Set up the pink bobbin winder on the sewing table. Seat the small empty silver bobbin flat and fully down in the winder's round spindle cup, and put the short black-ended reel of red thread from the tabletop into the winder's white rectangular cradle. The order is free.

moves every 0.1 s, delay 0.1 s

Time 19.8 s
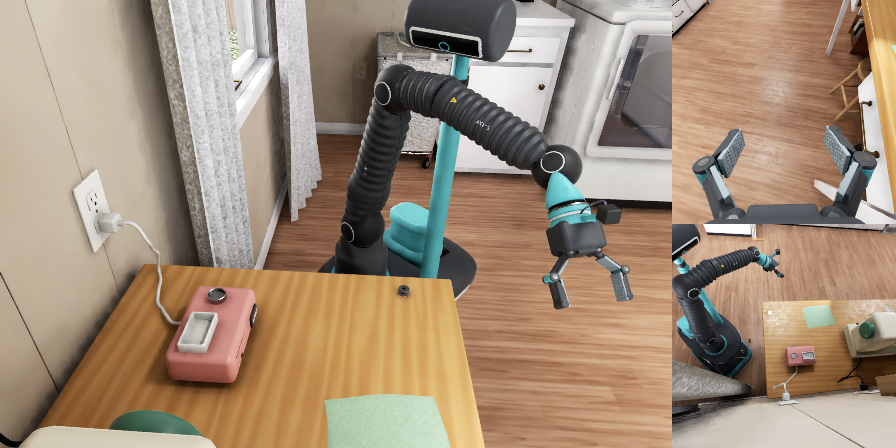C533 R602632388511564424401500486087e536583507

R501536505501514500460
R501538505501515500460
R501537505501516500465
R501538505501517500500
R501538505501518500500
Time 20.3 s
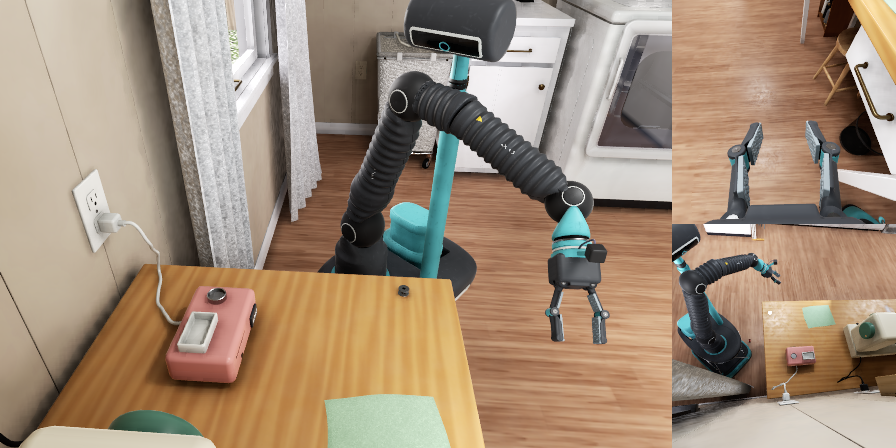C533 R603652390490565425401501514043e545586501

R501537505501518500500
R501537506501517500500
R501537506501516500500
R501536505502514500500
R501532504502512500500
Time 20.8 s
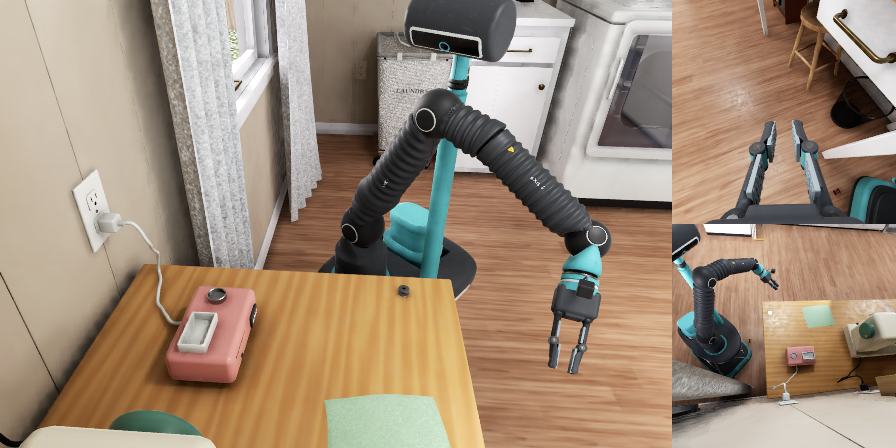C533 R604672393468566433410500543020e558593492

R500526504501510500500
R501518503500507500500
R501511502500505499500
R500505501
hold
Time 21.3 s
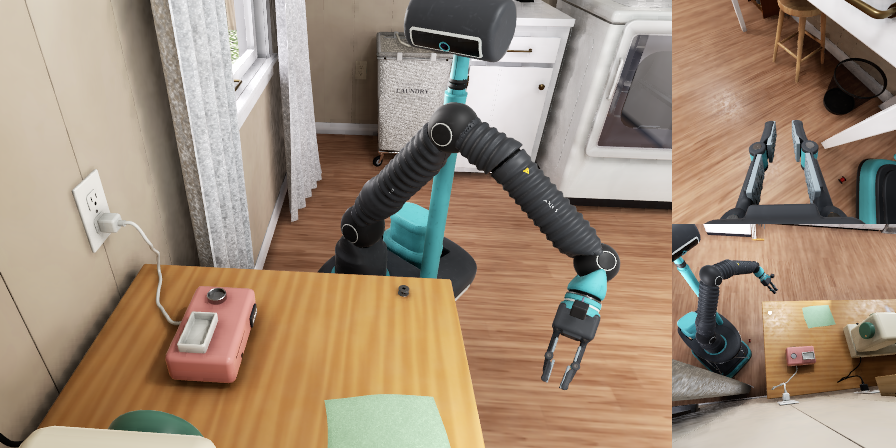C533 R604681394460567437416501554020e563597488

hold
hold
R498507504503497503500
R497516508506494505500
R495527514508492507500
R492536519509491508500
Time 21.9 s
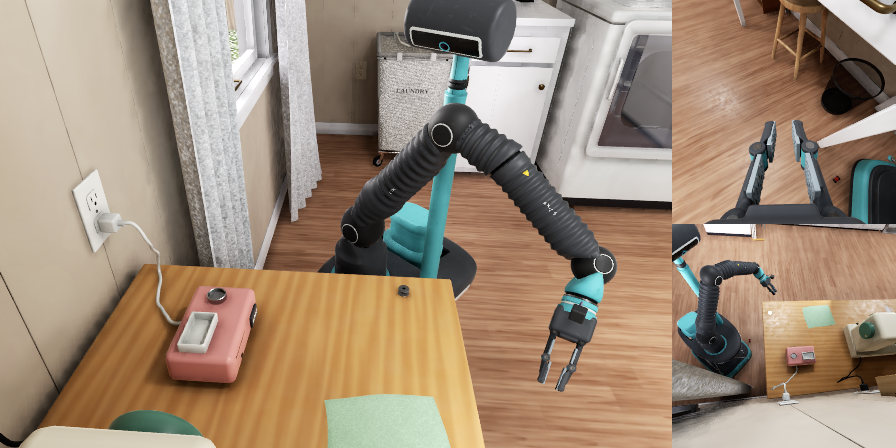C533 R603686397461569439413494549020e564598487

R491544522511489509500
R490547524513487510500
R489548525514485510500
R489548525515485510528
R490548525516484511500
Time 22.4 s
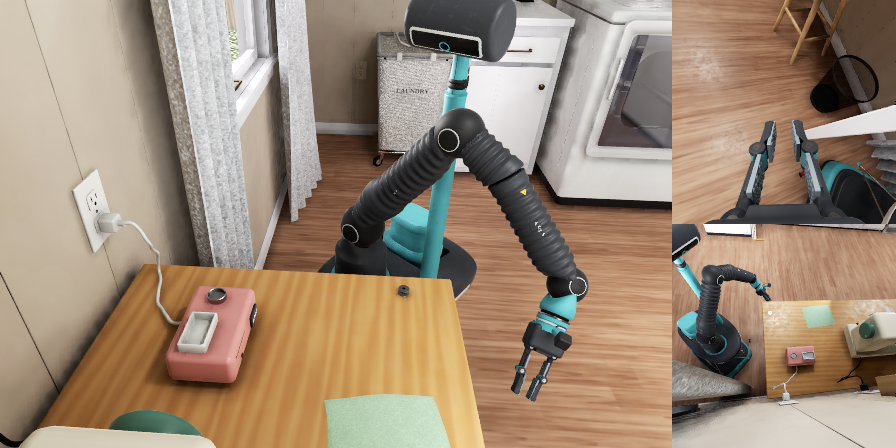C533 R598711409461575446408469523020e568601485

R490547525517482512500
R489547525518481512500
R489548524519481511500
R489548525520481510500
R488547525520481510500
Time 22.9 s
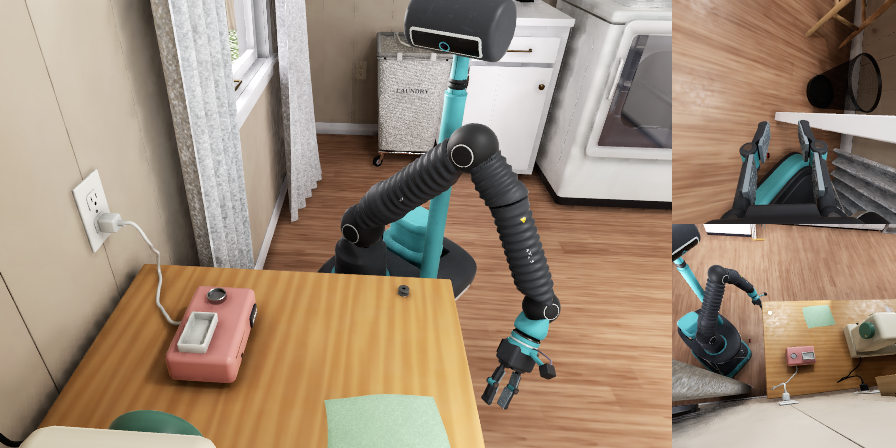C533 R593737422460582458417449478048e576609479

R488547525520481510500
R488547525521481509500
R487547525521481508500
R486547525520482507500
R486547525519483506500
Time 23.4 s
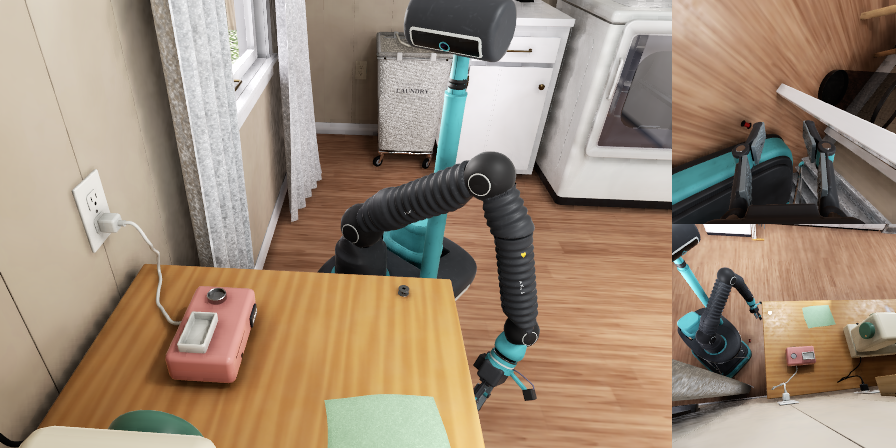C533 R586763436457587476442453433048e585624471

R486546525519483505500
R486546525518484504500
R485546525517485503500
R484546525516487503500
R484545525515488502500
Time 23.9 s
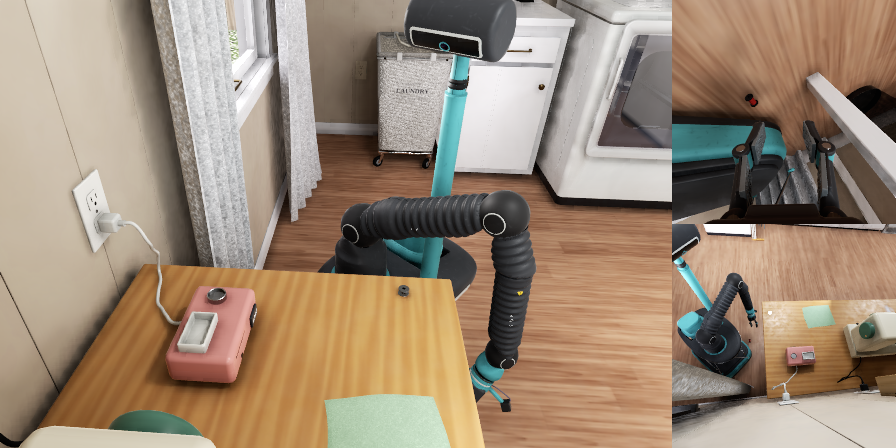C533 R578788450454588492470476408048e594644463

R484545525513490501500
R483544525511491501500
R483541523509493501500
R485537520508494500500
R489528515505496500500
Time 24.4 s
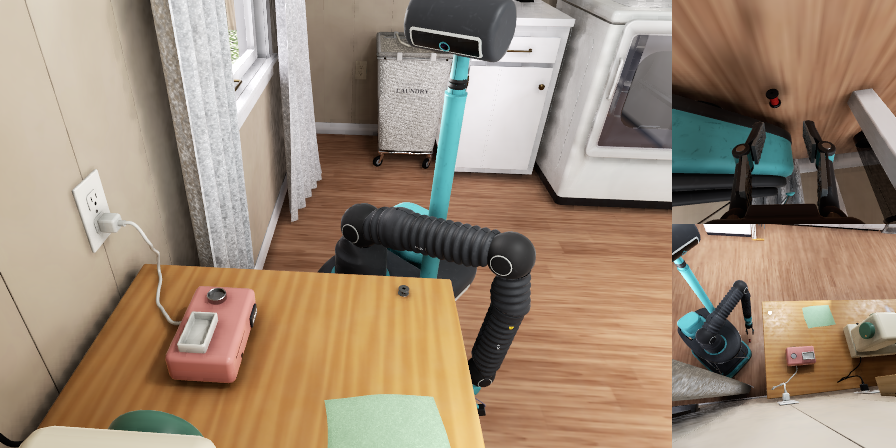C533 R569812463451587503487496401048e599666459

R492518511503498500500
R496510506
R498506503
R499502501
hold
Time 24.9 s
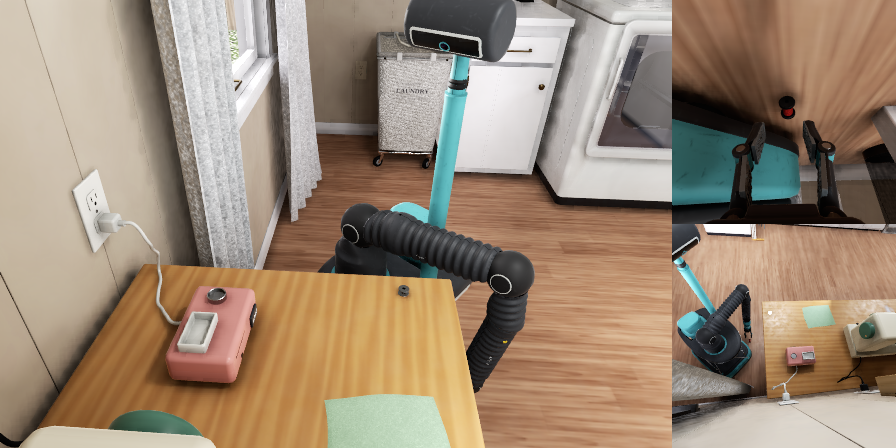C533 R566820467451587505490500400048e600673459

hold
hold
R500500500
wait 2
R499506499500499501500
R497514498500498502500
R495521498500497503500
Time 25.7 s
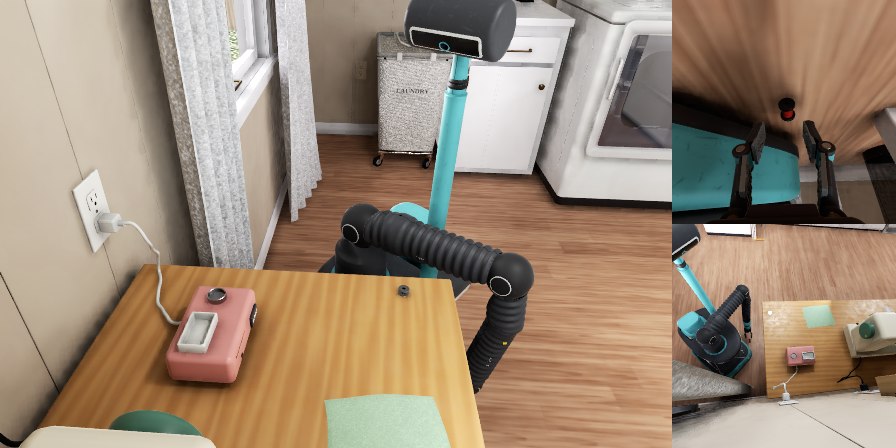C533 R565822467450586505491500400048e600676459

R495524498500496504500
R495522499500497503500
R496516499500498502494
R498510499
R499507500
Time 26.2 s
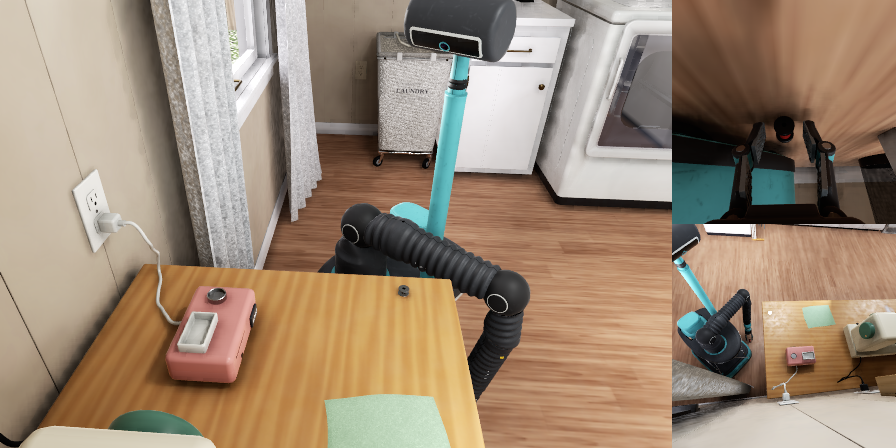C533 R563832466446584503496500400048e601688459

R500503500500500500504
R500501500
hold
R500500500500500500476
hold
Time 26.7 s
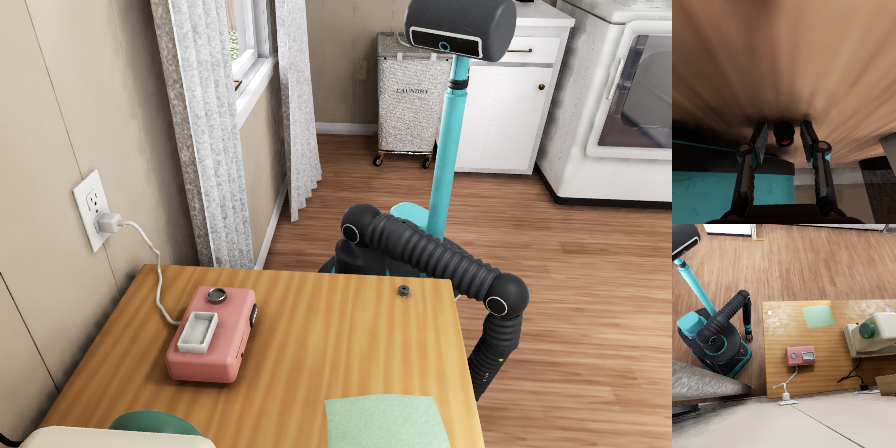C533 R563833466446584503496500400034e601689459

hold
hold
hold
R500499500500500500492
hold
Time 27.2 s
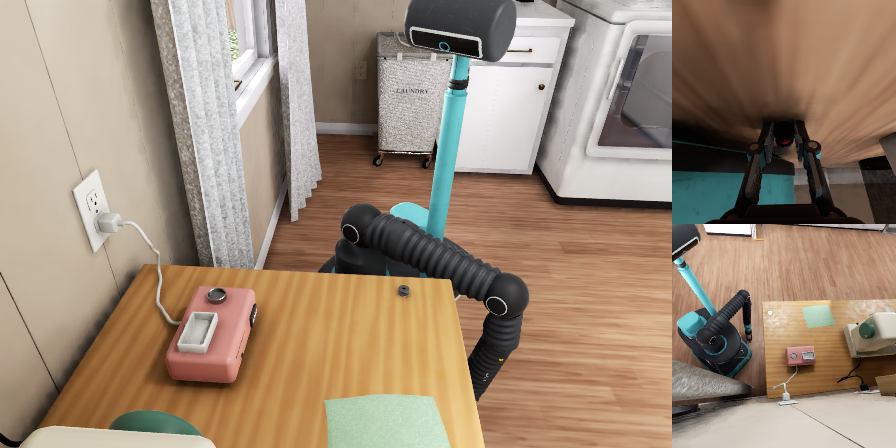C533 R563833466446584503496500400025e601689459

hold
hold
R501492498499500499500
R503481496
R506467493498501498500
R509454490498502498500
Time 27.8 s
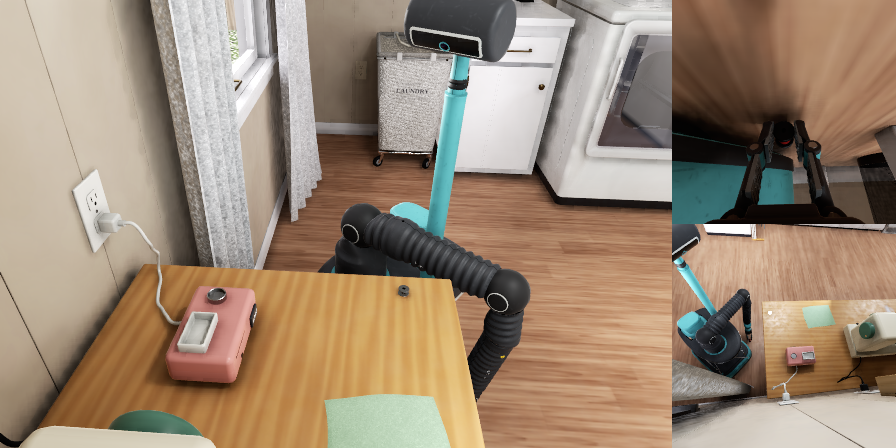C533 R564828465447585502496499400025e601680459

R512442484496503496500
R515434480494503495500
R517431476493504494500
R517431475492505493500
R517431473490506492500
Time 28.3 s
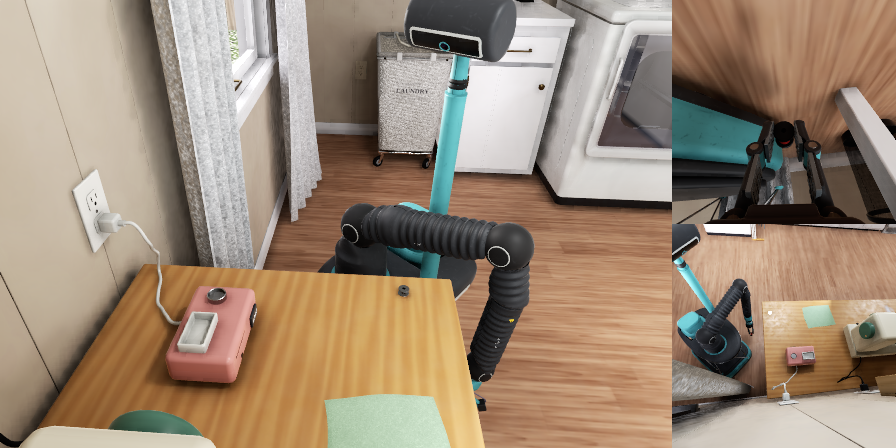C533 R572795455456589495489490401025e592642462

R518431472489506491500
R519431472488506490500
R519431472488506489500
R519431472487507488500
R518431472487507488500
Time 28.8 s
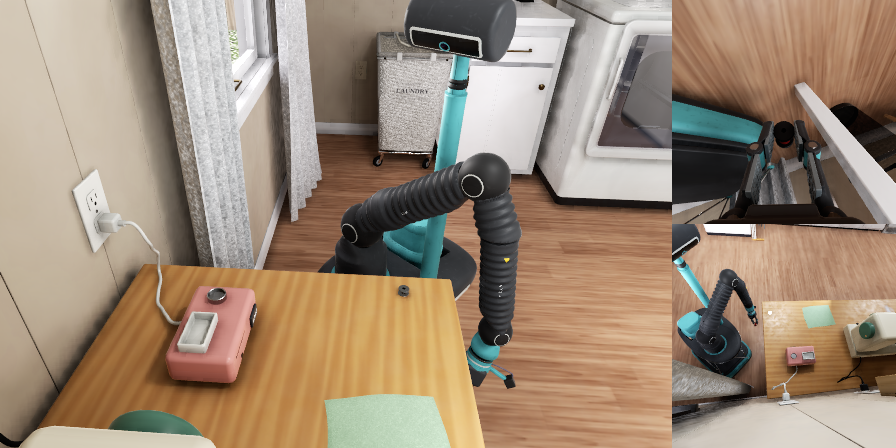C533 R581757440472594480475473407025e572609476

R516429473487508488500
R514428475487508487500
R512427477486508487500
R511426478486508486500
R509425480487508486500
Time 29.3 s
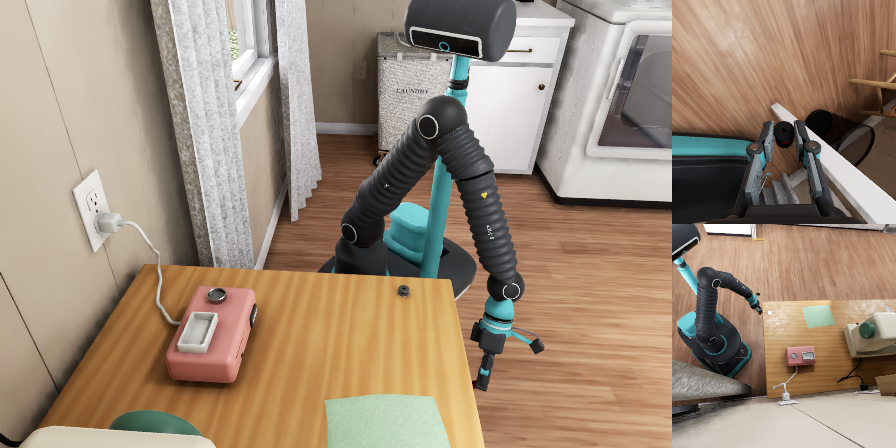C533 R589719427490591460454460421025e550589495

R507425481487509486500
R505425483487509485500
R503424485487508485500
R502423487487508485500
R500424488488508485500
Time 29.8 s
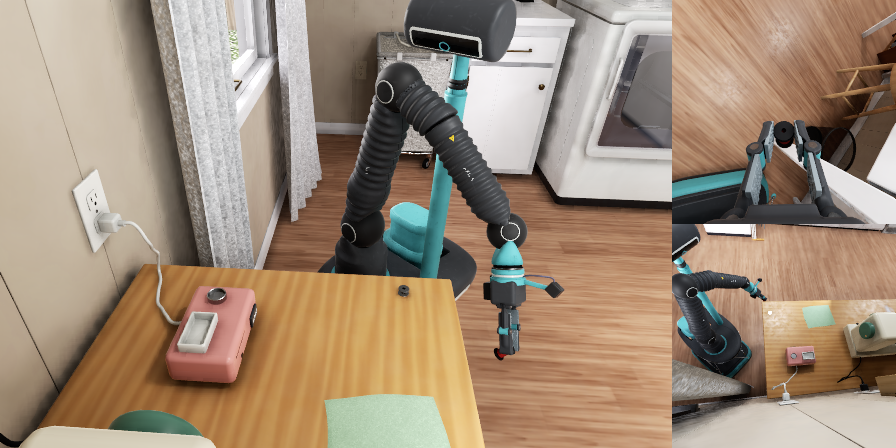C533 R591678418506580440432459439025e530581515

R497424489489508485500
R493424490489509485500
R486425489489510485500
R479428488489511485500
R468433487490512486500
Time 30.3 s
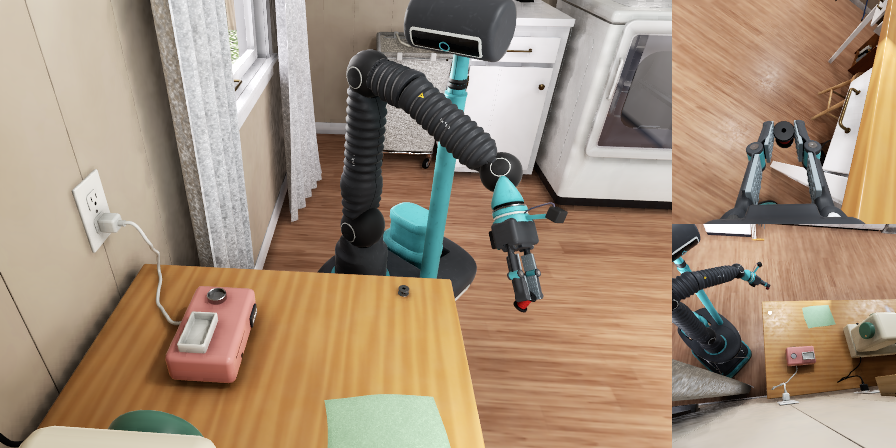C533 R587638412515563423413471460025e517580530

R458439485491514487500
R447450483492516489500
R438462483494518491500
R430475483496520493500
R426486484497521494500
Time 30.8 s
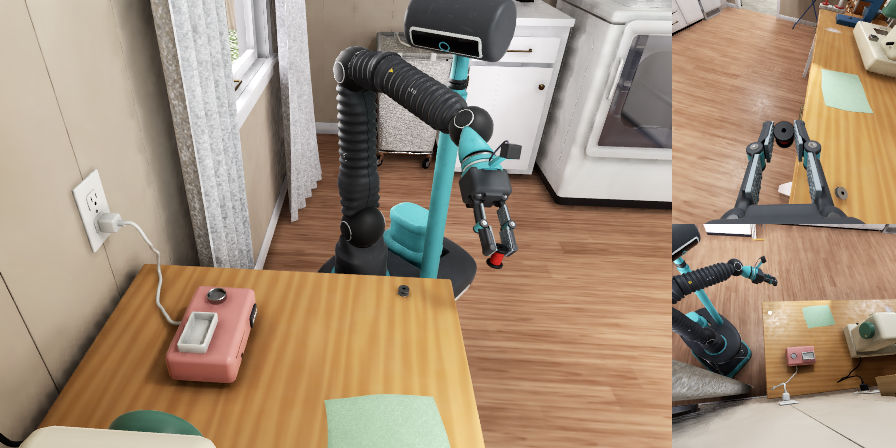C533 R560610404503549413401488489025e513582541

R424495484499522495500
R423501485501522496500
R423506485501522497500
R423506486501521497500
R423507486501520498500
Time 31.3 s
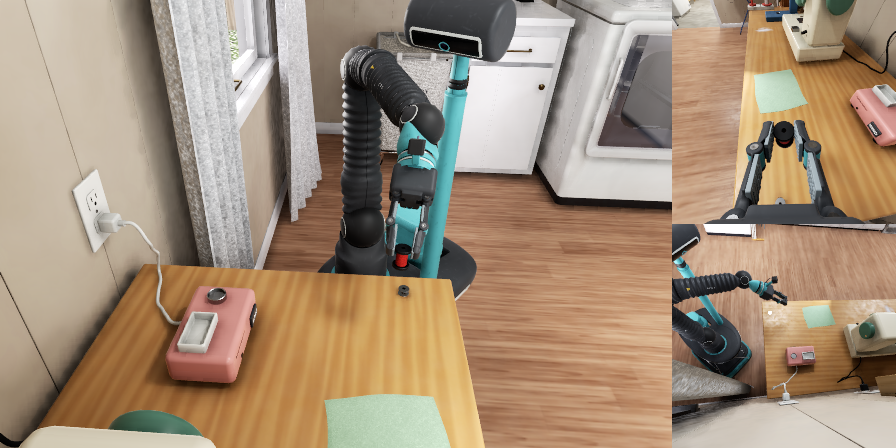C533 R519609396475549417404497527025e519581539

R423507487501520498500
R424508488501520498500
R426509489501518498500
R433509491501516499500
R443508493501513500500
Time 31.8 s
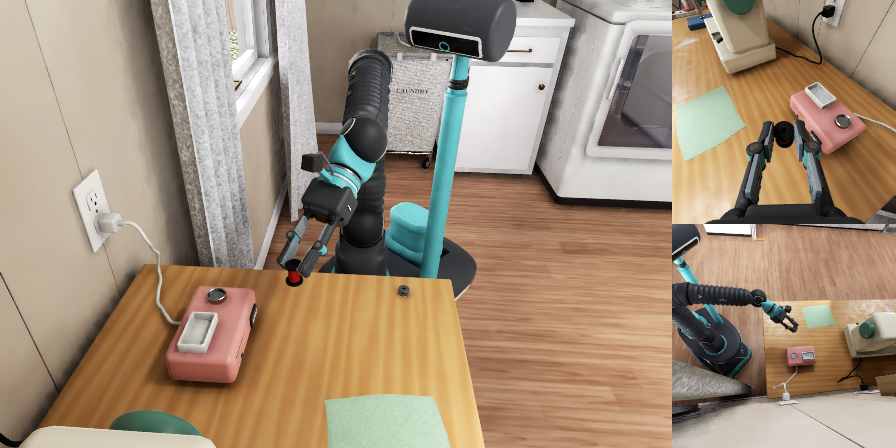C533 R479612390452553430418501557025e520580525

R459507495501510500500
R472506497501506500500
R483504498501504500500
R491503499
R496502499
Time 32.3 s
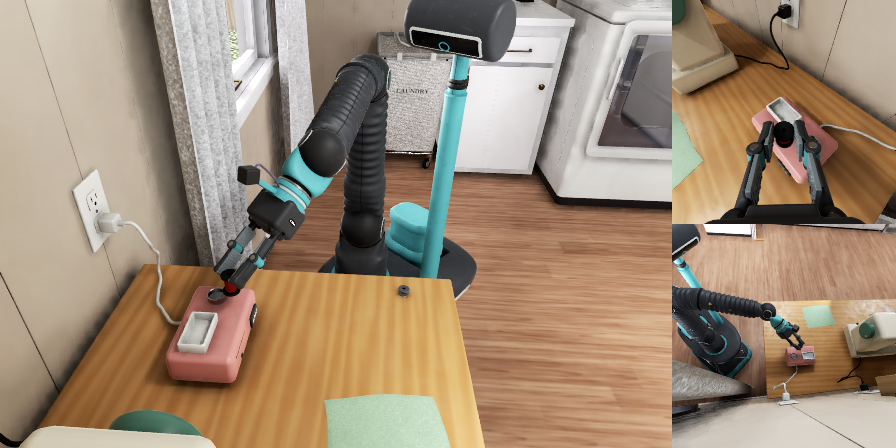C533 R462615388443554438427501568025e519581518

hold
hold
hold
hold
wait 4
R495500493
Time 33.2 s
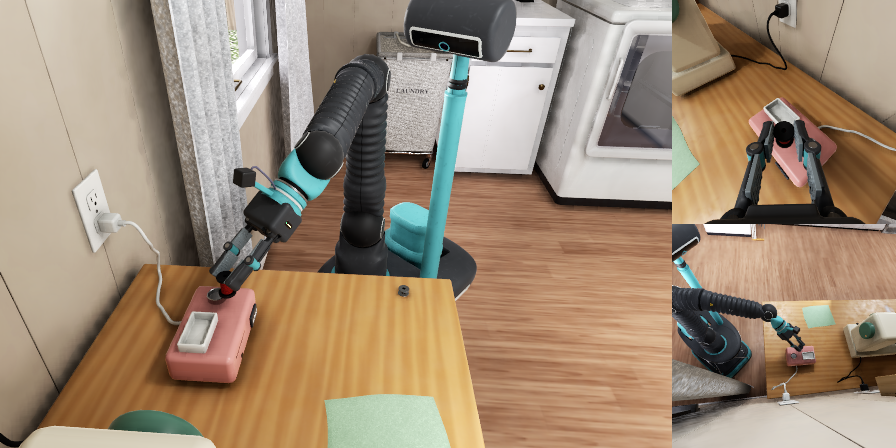C533 R461615388443554438427501568025e518581517

R489501486
R483502478501500500500
R481503475
R483511478
R489517486500500501500
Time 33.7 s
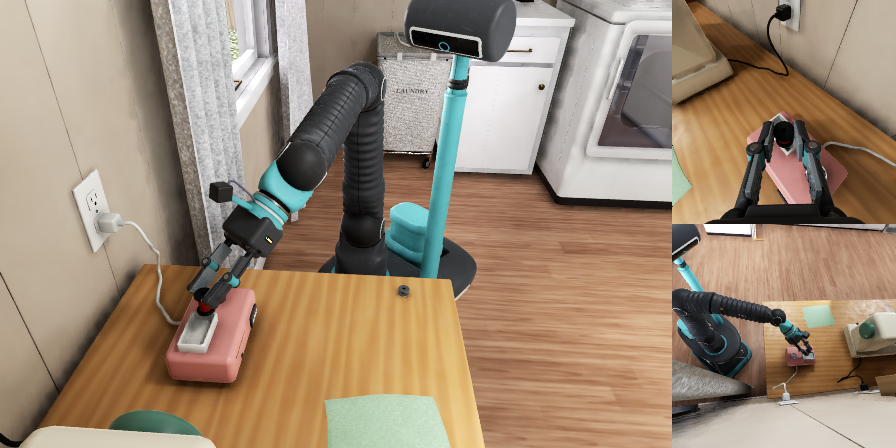C533 R453617377443555439427500568025e514583505

R495517493
R499514498
R500509501
R500506501
hold
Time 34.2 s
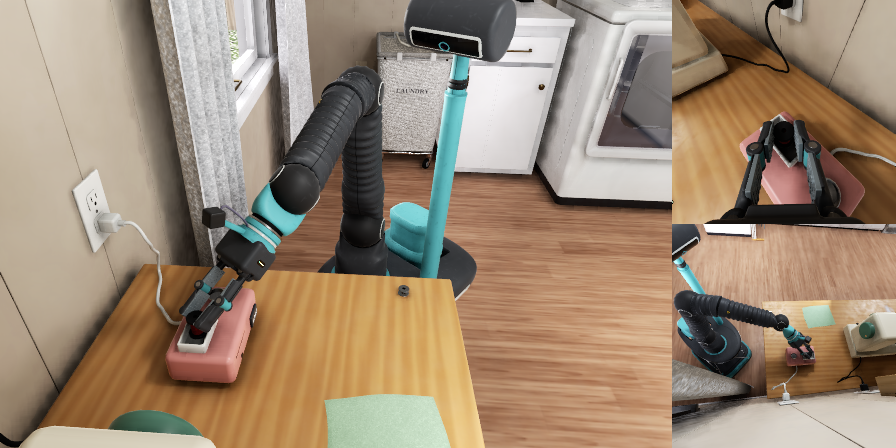C533 R452624376443554439427500568025e514583503

R500502500
hold
hold
R500500500500500500500
hold
hold
hold
R500500500500500500517
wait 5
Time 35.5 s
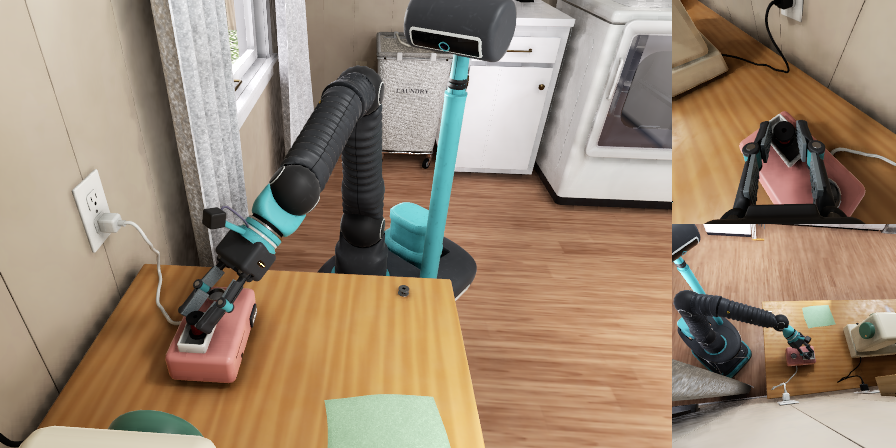C533 R452624376443554439427500568042e514583503

hold
hold
R500497500
R501490501
R507485505
R522483513500499500500
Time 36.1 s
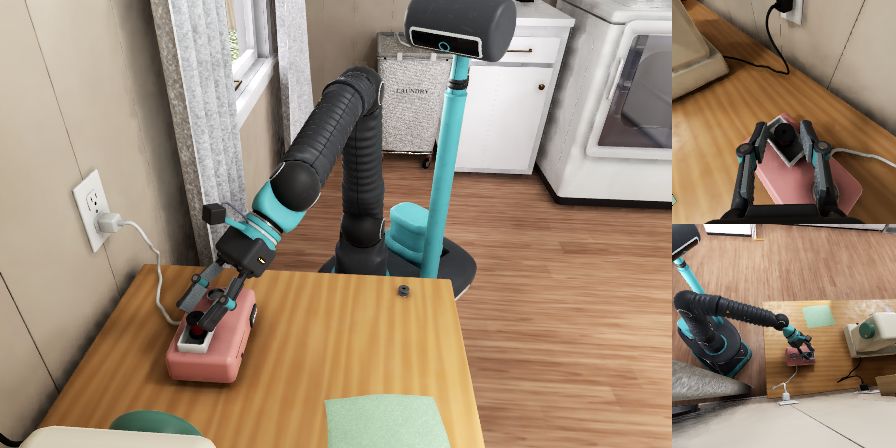C533 R453620376443554439427500568042e514583504

R535486520500498500500
R543492525501496500500
R546499526501493499505
R547503527501492499500
R547506527501491499500
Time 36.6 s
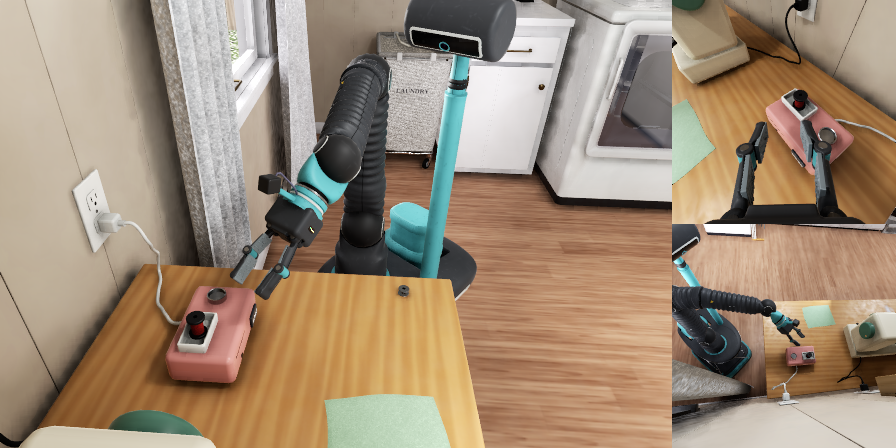C533 R476617389449555434421499561042e520580523

R548507527501489499500
R548507527501488499505
R547509526502488499497
R547510526502488498500
R547511526502488498500
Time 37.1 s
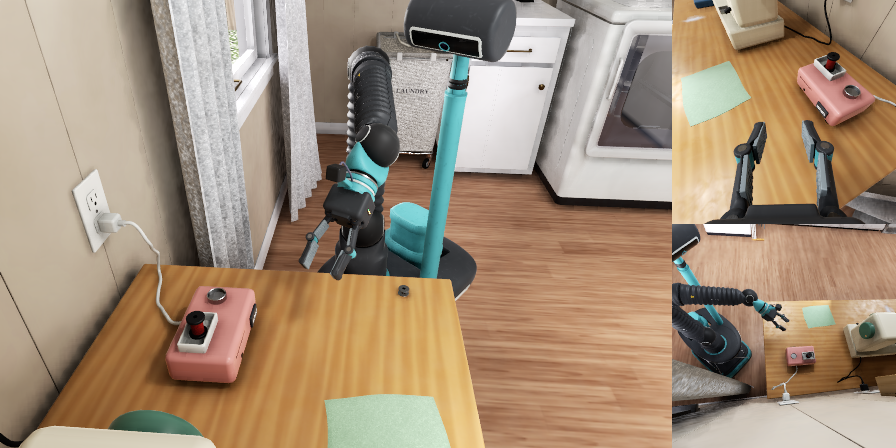C533 R501621403463556426410499544044e520582543

R547512527501488499500
R547514526501488499500
R546515525502489499500
R543517524502491499500
R537516521501493499500
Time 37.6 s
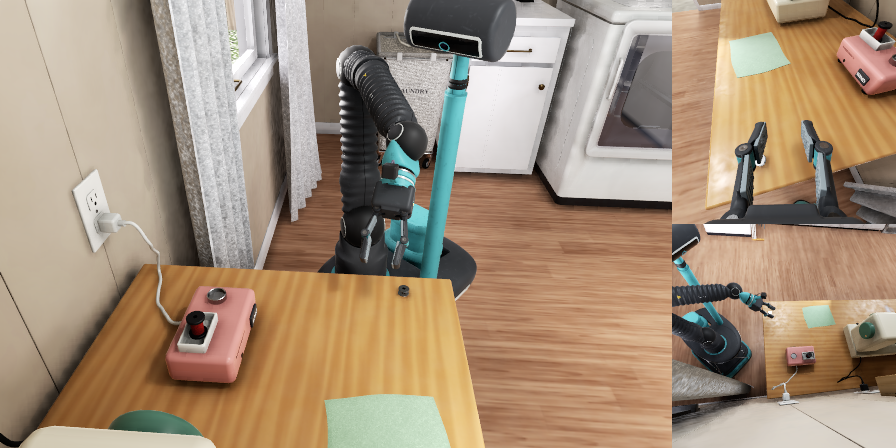C533 R525628417478558421403499526044e512585555

R528512515501494499500
R519508510501496499500
R511506506
R506503503
hold
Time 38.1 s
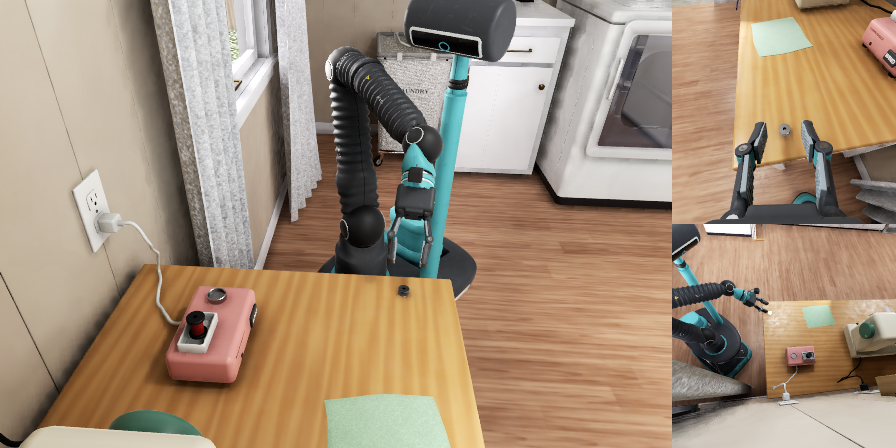C533 R535632422483558421402500521044e508586557

hold
hold
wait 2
R499505496
R498510493
R496515489
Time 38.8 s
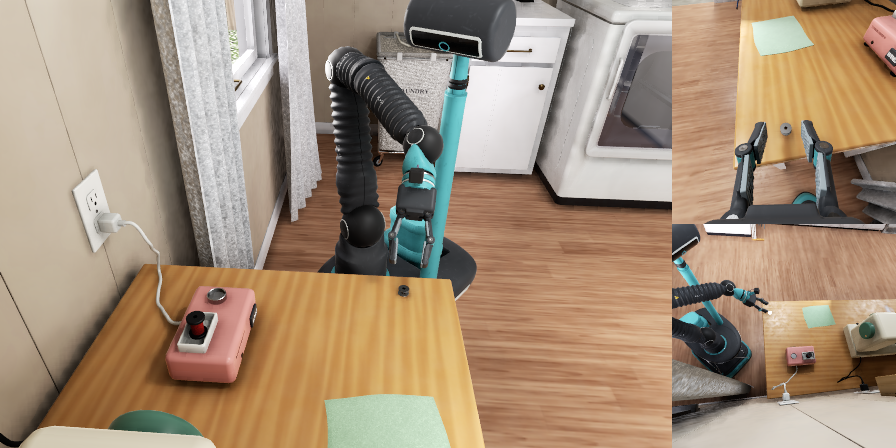C533 R535634421484559421402500520044e509585555

R496516488
R497515490500499500500
R498511494500499500490
R499508496
R500506498
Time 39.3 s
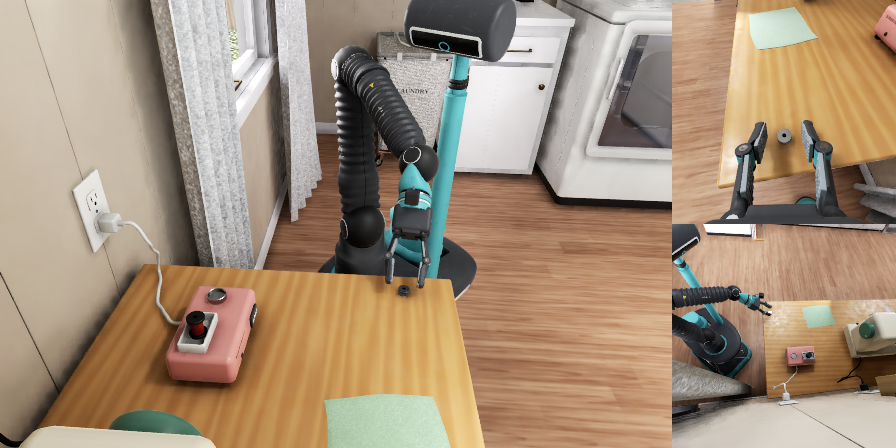C533 R533641416484559421402500519044e512584551

R500503499
hold
hold
R499499501499500500480
hold
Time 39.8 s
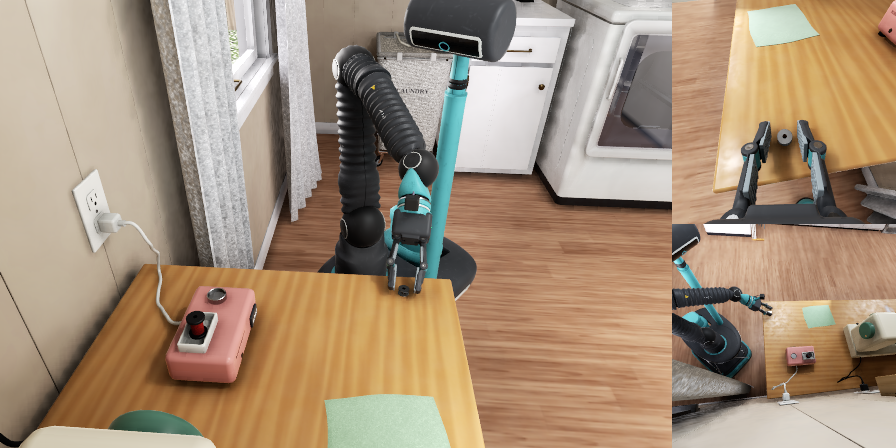C533 R533642416484559421402500519032e512584550

R500500500
hold
hold
R500500500501500500494
hold
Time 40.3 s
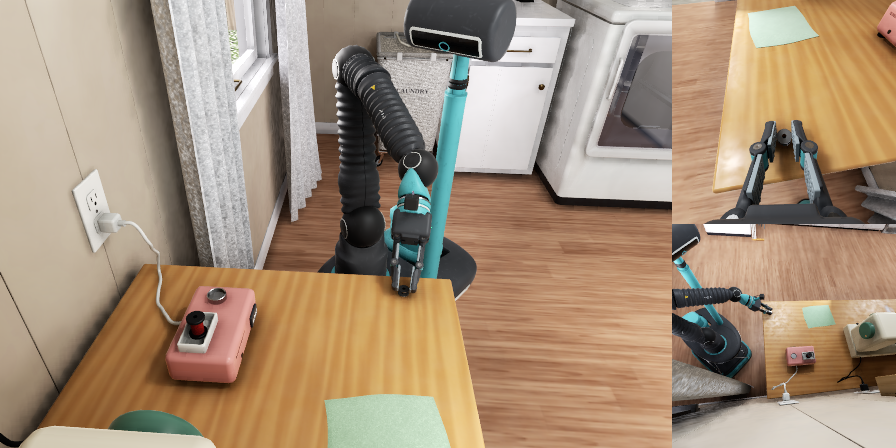C533 R533642416484558420402500519019e512584550

hold
R496494499
R492486499
R486475498499502500500
R480467496499503500500
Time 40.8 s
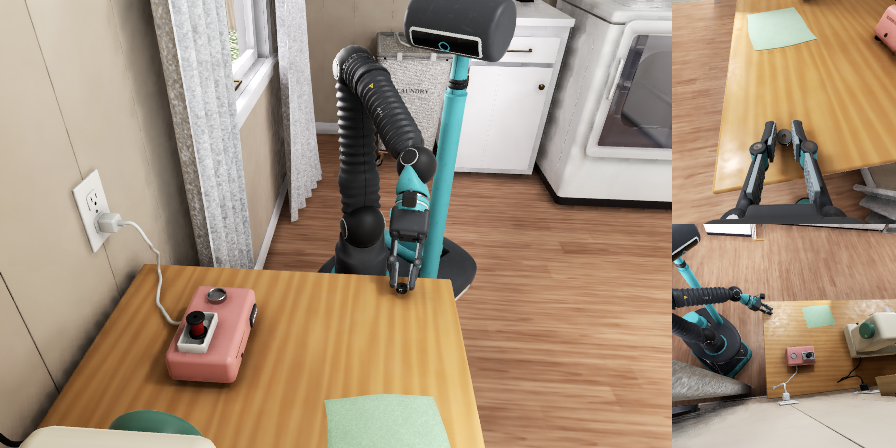C533 R531638416484559421402500520019e513584552

R472464494500506500500
R465465494500508500500
R459471493500510501500
R455477492499512501500
R452485491499514501500
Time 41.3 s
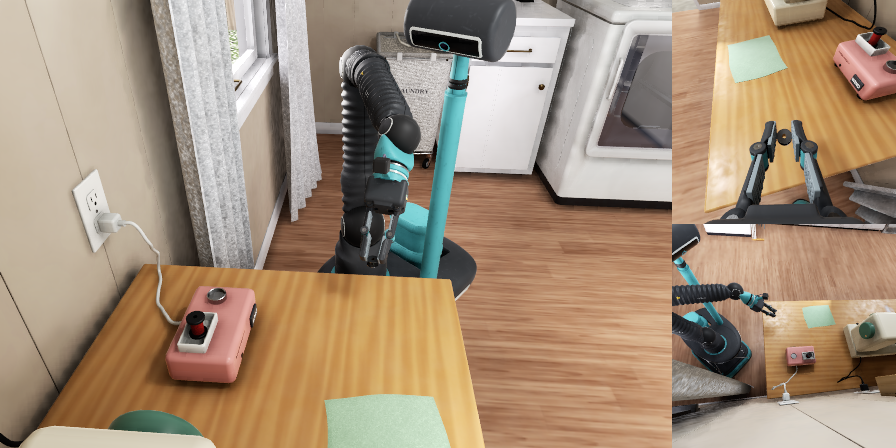C533 R513621412474559423405500532019e518584552

R450490491499515501500
R449495490499515501500
R449499491500515501500
R449502491500514501500
R450503491499513501500
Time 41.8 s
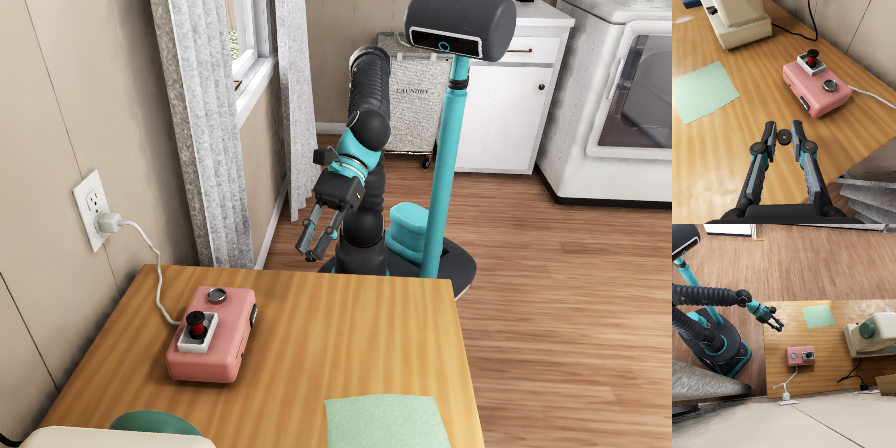C533 R486617408455558432417500556019e523582542

R453503491499512501500
R458502492499511501500
R468502494500508501500
R479502497500506501500
R488501498
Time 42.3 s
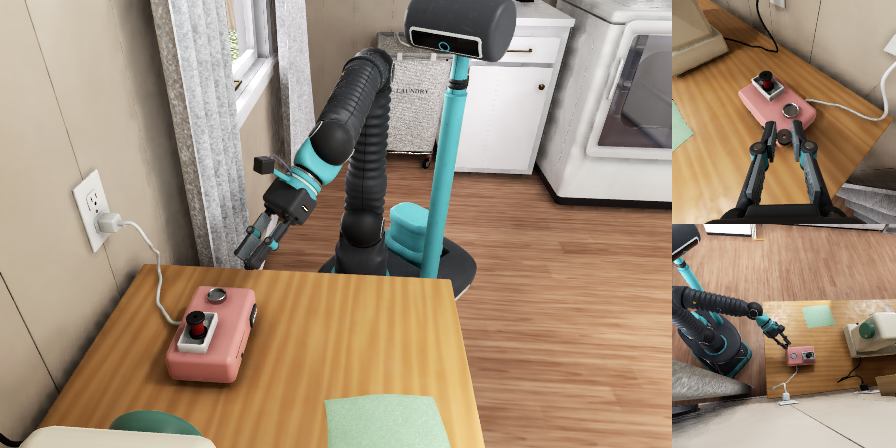C533 R465618404443557441428500570019e522580531

R494501498
R497501499
R499500500
hold
hold
hold
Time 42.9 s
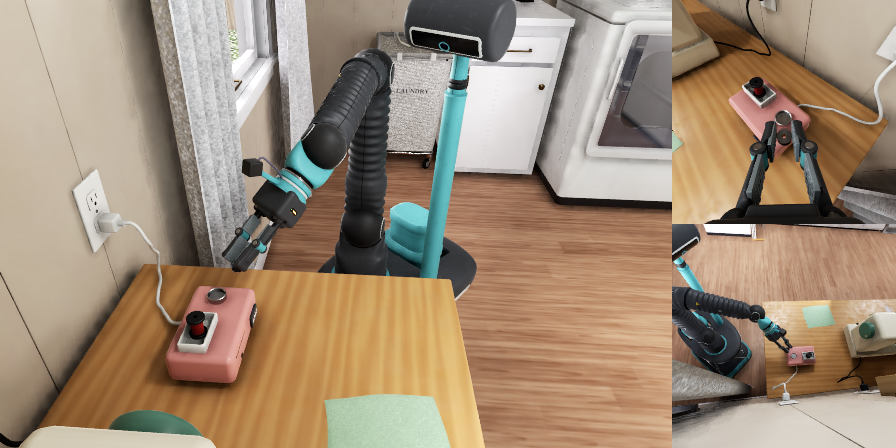C533 R462619403442557442430500571019e522580530

R496501496
R490502490
R485504484
R483505481
R486510485
R491513491
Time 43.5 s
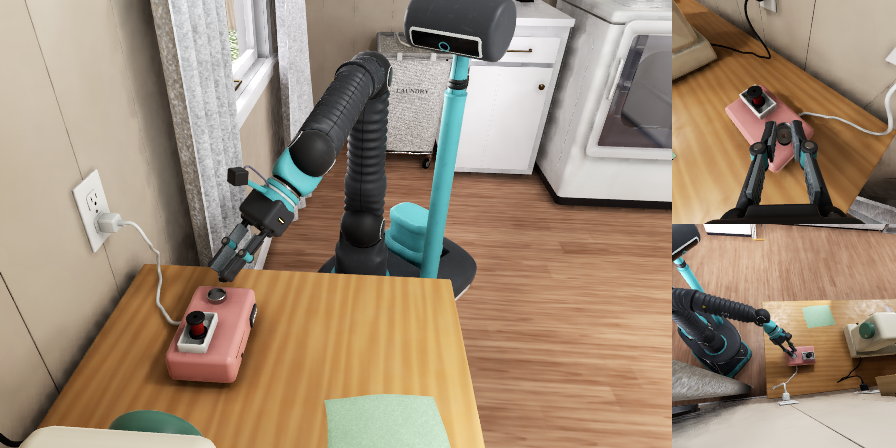C533 R456621396442557442430500571019e519580521

R497512497
R500510499
R500506500
R500505500
hold
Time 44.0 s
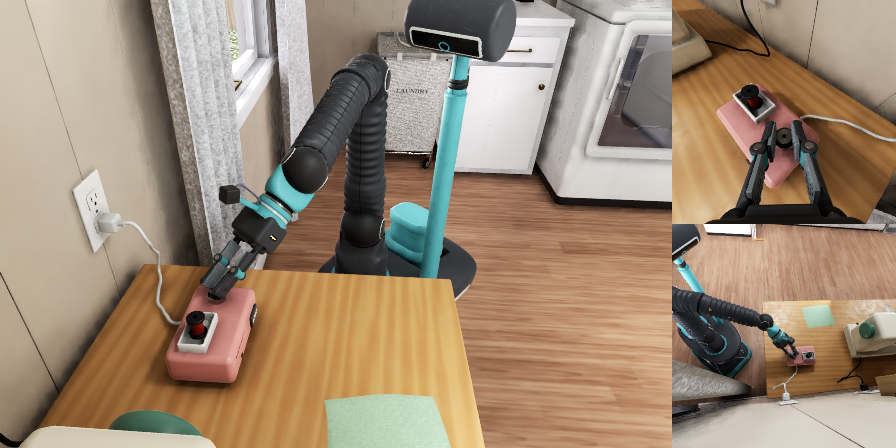C533 R454626395442557442430500571019e518581519

hold
hold
R500501500500500499515
hold
hold
hold
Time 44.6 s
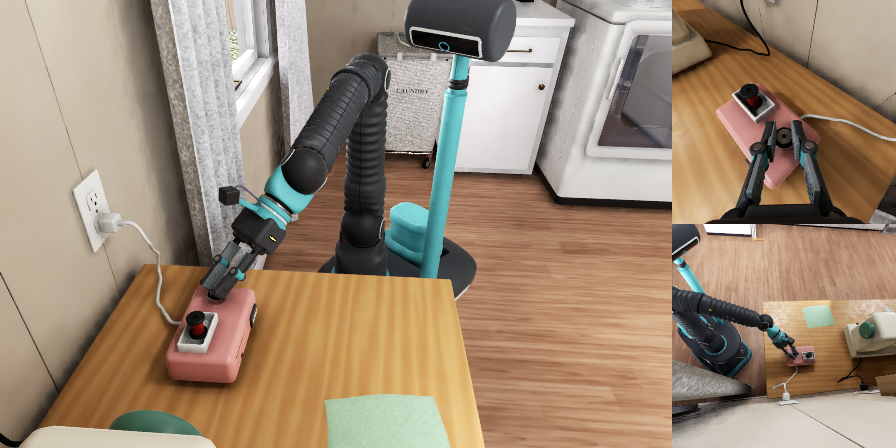C533 R454626395442557442429501571023e518581519

hold
hold
R501496501
R502490503
R506480506500500500540
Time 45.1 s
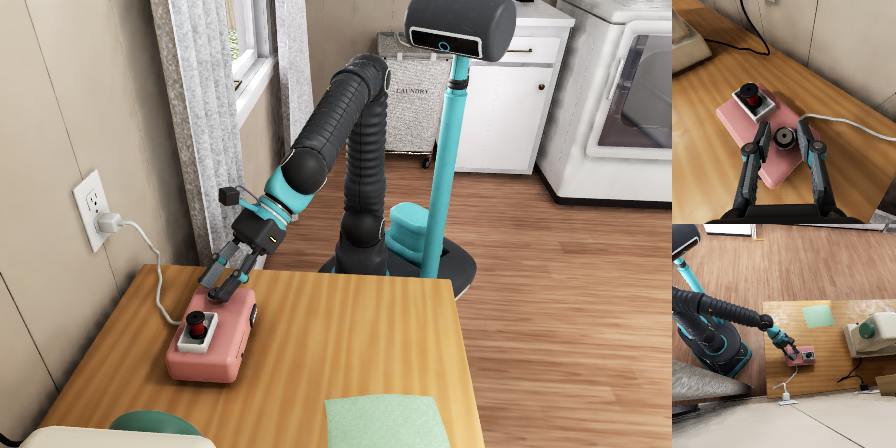C533 R454625395442557442430501571034e519580520

R510471510500500500540
R516466516500500500540
R521465521500500500540
R522468523500500500540
R521474521501500500533
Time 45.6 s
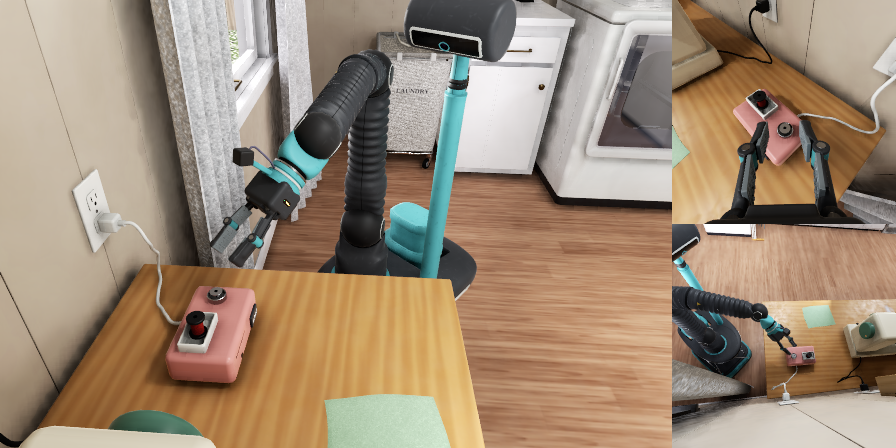C533 R463609403442557442429501571055e522580531

R517481517
R511487511
R506493506
R502497502
hold
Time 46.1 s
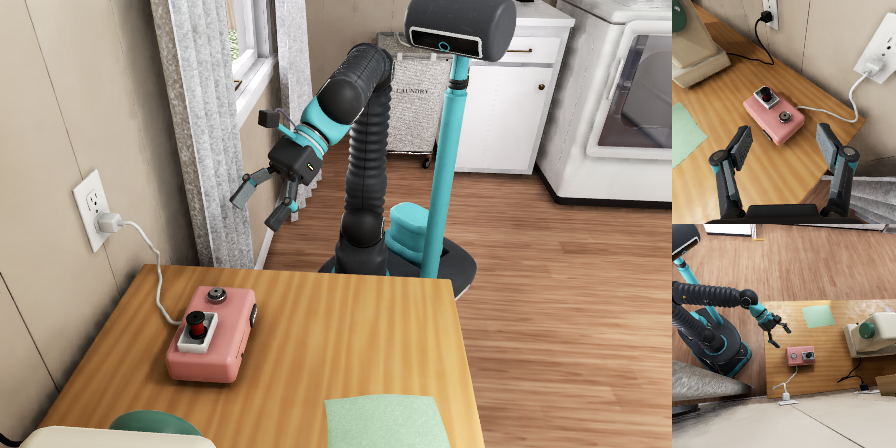C533 R469601410442557442429500571080e523581537

hold
hold
hold
hold
hold
